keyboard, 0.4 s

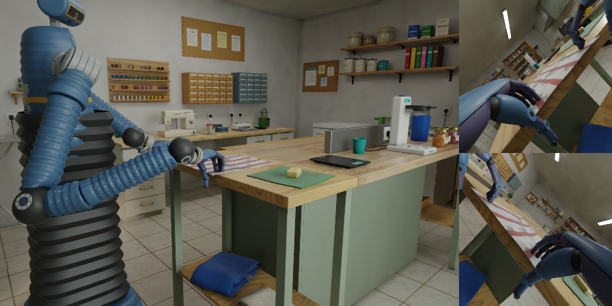R -70 307 1203, 26 87 43, 45 -50 74, 73, tips 15 -3 142, 23 85 143, 6 86 142, -11 87 137. L -227 307 1401, 47 87 16, -82 50 -28, 73, tips 15 3 142, 23 -85 142, 6 -86 142, -10 -87 137. Camera 1210, 0 17 98, 100 0 0

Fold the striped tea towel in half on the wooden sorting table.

R> d3 s22 x3 index 1 1 0 L> d2 s24 x2 index 0 -1 0
